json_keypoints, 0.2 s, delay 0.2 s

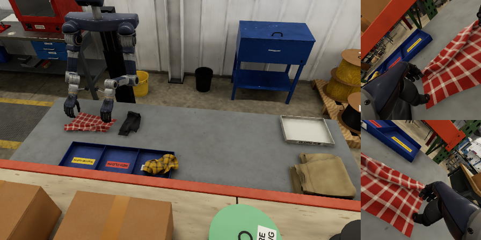R 545 -99 56, 5 0 -100, 99 -13 5, 48, tips 15 16 124, 21 79 126, 4 78 125, -13 78 122, -27 81 110. L 568 137 55, 5 0 -100, -99 13 -5, 50, tips 15 -13 125, 21 -78 125, 4 -78 125, -13 -78 121, -28 -80 109. Base. Camera 1684 790 1183, -71 -9 -70, -11 99 -2
{"right": {"points": [539.4, -99.2, 176.1, 511.8, -94.5, 54.6, 579.0, -103.3, 58.0], "thumb": [15.3, 15.9, 124.1], "index": [20.9, 79.2, 125.5], "middle": [3.9, 78.3, 125.3], "ring": [-12.6, 78.1, 121.8], "little": [-27.2, 80.7, 109.5]}, "left": {"points": [561.7, 137.4, 174.7, 533.6, 141.4, 53.0, 602.6, 132.3, 56.7], "thumb": [15.1, -13.3, 124.7], "index": [20.9, -77.8, 125.3], "middle": [3.7, -78.1, 125.4], "ring": [-12.7, -78.5, 121.5], "little": [-27.7, -79.8, 109.3]}, "base": [0.0, 0.0, 0.000]}

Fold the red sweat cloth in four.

{"right": {"points": [512.9, -90.6, 145.5, 481.5, -84.5, 25.3, 545.7, -96.0, 25.6], "thumb": [15.3, 16.9, 124.2], "index": [20.9, 77.6, 125.5], "middle": [3.9, 76.8, 125.3], "ring": [-12.6, 77.6, 121.8], "little": [-27.2, 79.2, 109.5]}, "left": {"points": [553.7, 144.5, 144.0, 522.8, 149.6, 23.8, 586.1, 138.7, 24.2], "thumb": [15.2, -16.7, 124.7], "index": [20.9, -75.7, 125.3], "middle": [3.7, -76.4, 125.4], "ring": [-12.7, -78.0, 121.4]}, "base": [-0.1, 0.2, 0.000]}
